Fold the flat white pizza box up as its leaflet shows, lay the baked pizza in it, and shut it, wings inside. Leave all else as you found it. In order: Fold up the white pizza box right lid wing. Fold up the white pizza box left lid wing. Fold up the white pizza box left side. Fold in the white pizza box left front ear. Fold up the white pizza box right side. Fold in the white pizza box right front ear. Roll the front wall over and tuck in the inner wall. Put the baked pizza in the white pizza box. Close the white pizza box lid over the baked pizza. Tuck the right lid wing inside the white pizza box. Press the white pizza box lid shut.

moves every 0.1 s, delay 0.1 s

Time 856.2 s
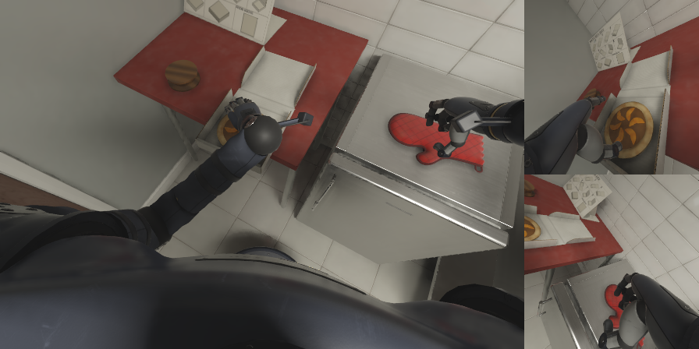C566 R594609319500600500501500600028t516517606i516577608m506544574r490540566l479539560e640551229 L494636342495599516532517407095t514474624i524367608m504361614r484366608l465383593e442625272 E511566

Ll500499499
B502500496
B507500484
B515500468
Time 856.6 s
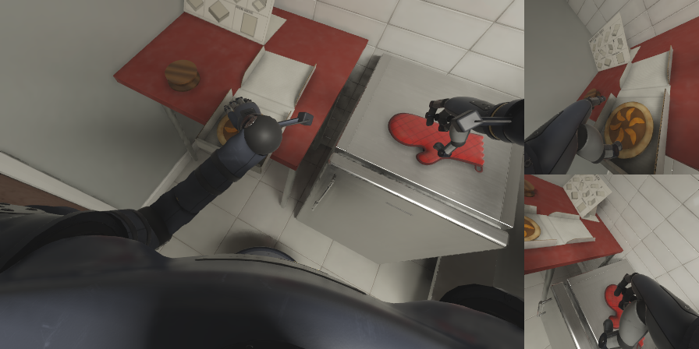C566 R594609319500600500501500600028t516517606i516577608m506544574r490540566l479539560e640551228 L494636342495599516532517407094t514473624i524367608m504361614r484366608l465382591e442625273 E511566

B523499452
R502502502 L502501502 B528498440
R503501501 B532498432
L502500500 B534498430
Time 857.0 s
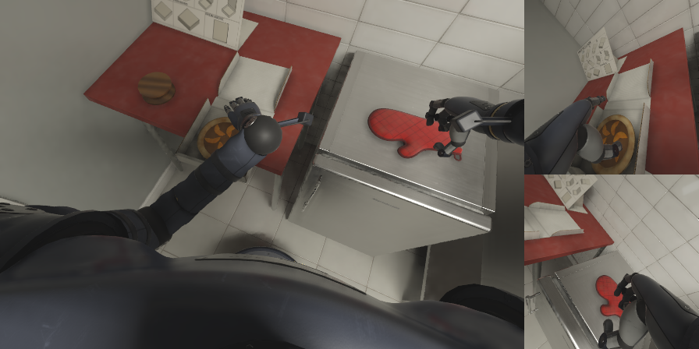C566 R594609319500600500501500600028t516517606i516577608m506544574r490540566l479539560e641550226 L494636342495599516532516407094t514473624i524367608m504361614r484366608l465382591e444625275 E511566

B533498430
B530498435
B526498445
R499500499 B520499459
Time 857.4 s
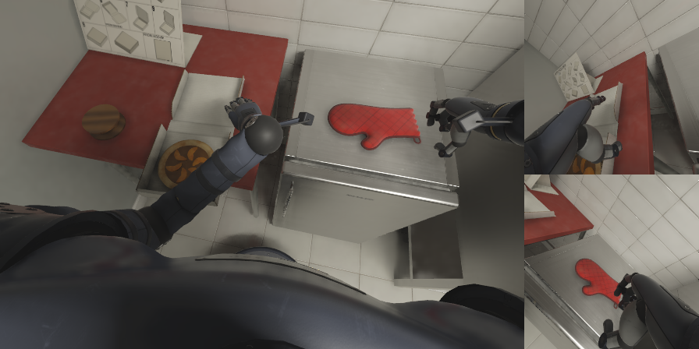C566 R594609318500600500501500600028t516517606i516577608m506544574r490540566l479539560e640550226 L494636342495599516532516407094t514473624i524367608m504361614r484366608l465382591e443625274 E511566

B512499476
L498499498
R497498499 L497499498
L497499498
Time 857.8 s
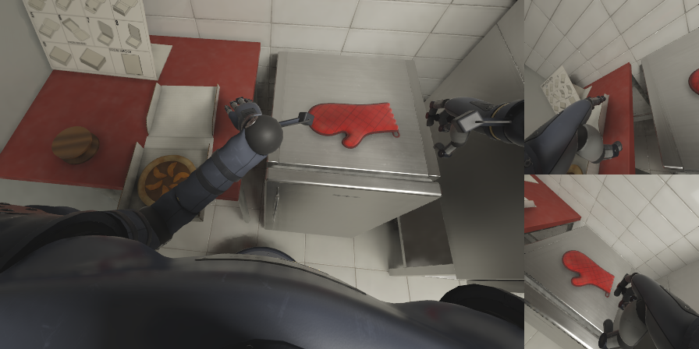C566 R594609318500600500501500600028t516517606i516577608m506544574r490540566l479539560e639550228 L494636342495599515532516407094t514473624i524367608m504361614r484366608l465382591e441625271 E511566

hold
hold
hold
hold
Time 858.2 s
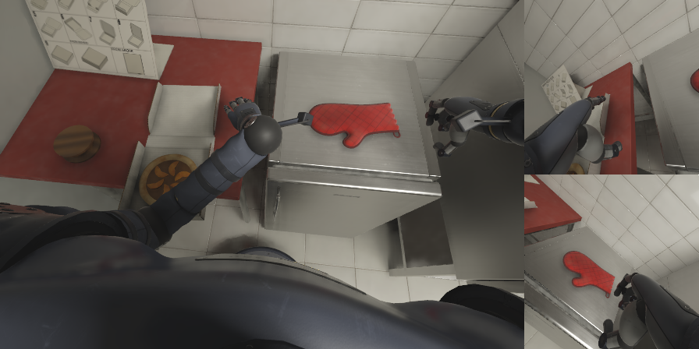C566 R594609319500600500501500600028t516517606i516577608m506544574r490540566l479539560e640550229 L494636342495599516532517407094t514473624i524367608m504361614r484366608l465382591e441625271 E511566

hold
Le496498505 B500500500
Le486492519
Le477486531
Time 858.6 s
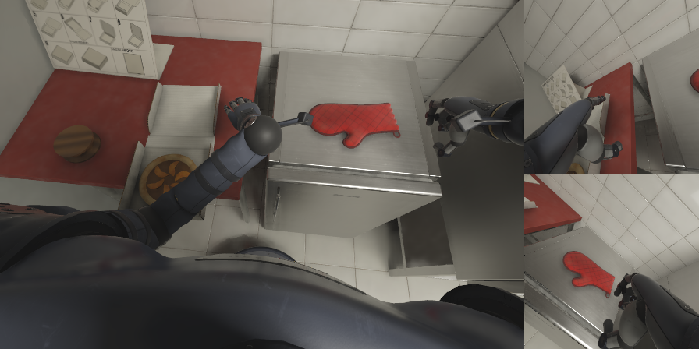C566 R594609319500600500501500600028t516517606i516577608m506544574r490540566l479539560e640551229 L494636342495599516532516407094t514473624i524367608m504361614r484366608l465382591e439624275 E511566

Le475481536
Le478478536
Le481476535
Le484474534
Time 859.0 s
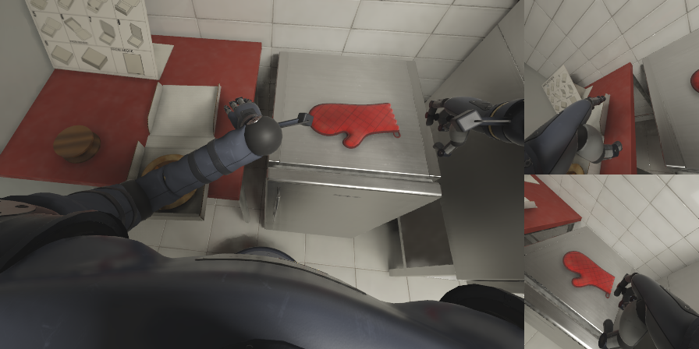C566 R594609319500600500501500600028t516517606i516577608m506544574r490540566l479539560e640551229 L494636342495599516533517407094t514473624i524367608m504361614r484366608l465382591e430615290 E511566

Le486473533
Le491477526
hold
hold
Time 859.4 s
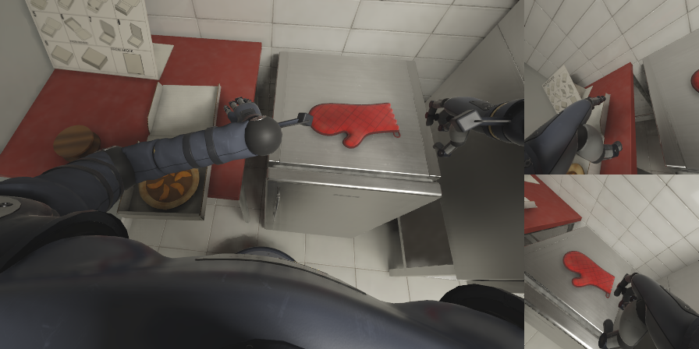C566 R594609319500600500501500600028t516517606i516577608m506544574r490540566l479539560e640550229 L494636342495599516533517407094t514473624i524367608m504361614r484366608l465382591e425606300 E511566

hold
Lt500502501
Lt505502501i501498498m500499500
Lt528488498i501495495m500496498r500499499
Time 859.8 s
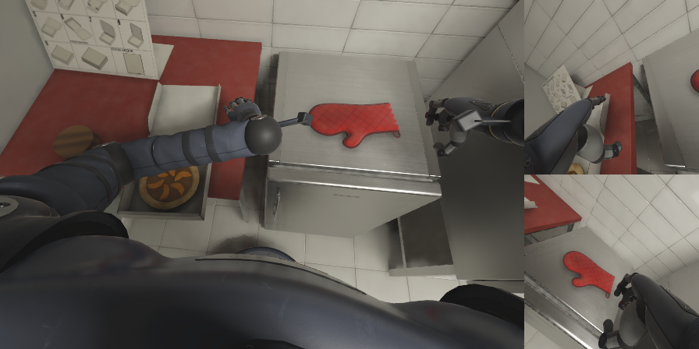C566 R594609319500600500501500600028t516517606i516577608m506544574r490540566l479539560e640551229 L494636342495599516533517407096t514475624i524367608m504361614r484366608l465382591e425607300 E511566

Lt548466485i501495495m500492494r499495496l499498498
Lt547447468i502492492m500489491r499492493l498500499
Lt522440456m500490491r498491492l496497495
Lt496450461r499493493l497498497
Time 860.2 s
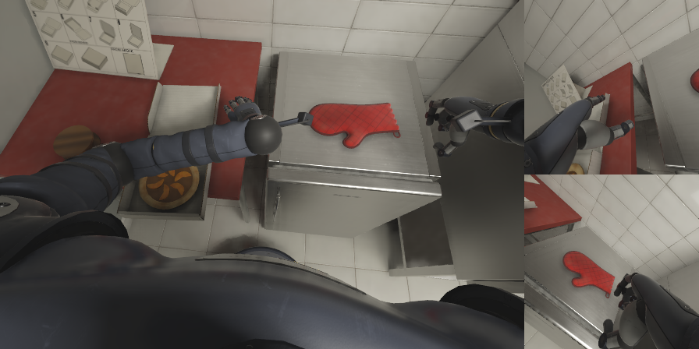C566 R594609319500600500501500600028t516517606i516577608m506544574r490540566l479539560e640550229 L494636342495599516533517407064t568435604i526362603m504350606r484360603l464381590e425607300 E511566

Lt491473477i500498497l497496495
Lt492490494i500503503m500501500
Lt497500502i498521512m500514510r500504503l499500500
Lt501503504i497543511m501540517r502527516l502512509
